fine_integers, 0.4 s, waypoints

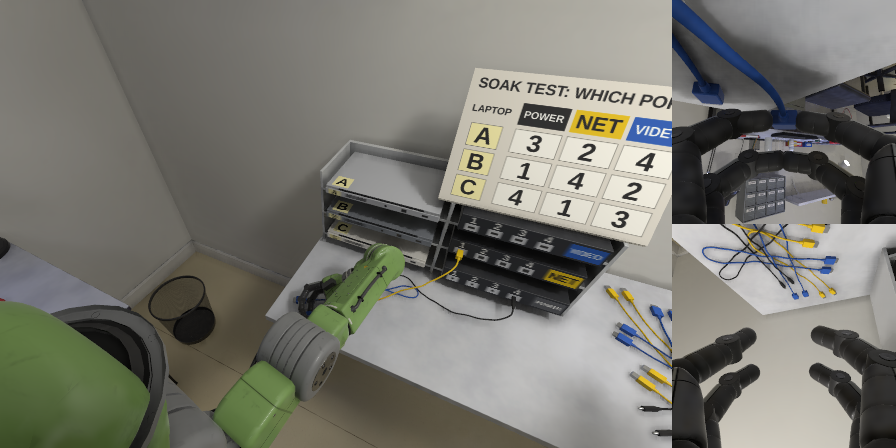R 499 -519 1110, 70 -26 -66, 34 94 0, 45, tips 18 -30 146, 18 31 146, -18 31 146, -18 -31 147. L 445 282 840, -47 63 -62, -80 -60 0, 15, tips 18 15 131, 18 -16 130, -18 -6 130, -18 5 129. Base. Head 25 41. Camera 110 34 1508, 68 32 -66, 42 -91 0
49851,-51927,111013,3944,22702,-1825,4478,1838,-3020,14640,1842,3057,14650,-1842,3063,14645,-1842,-3057,14677,44468,28170,84022,-22537,11259,10933,1508,1809,1503,13064,1842,-1605,12981,-1842,-570,12976,-1842,536,12935,0,0,0,4332,7215

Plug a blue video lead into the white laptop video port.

49832,-51937,111006,3948,22698,-1816,4467,1837,-2979,14673,1842,3042,14649,-1842,3077,14619,-1842,-3017,14721,47213,24871,85996,-19047,15038,9202,22,1795,880,12730,1842,-786,12640,-1842,174,12562,-1842,-192,12546,-1,24,1,4332,7215
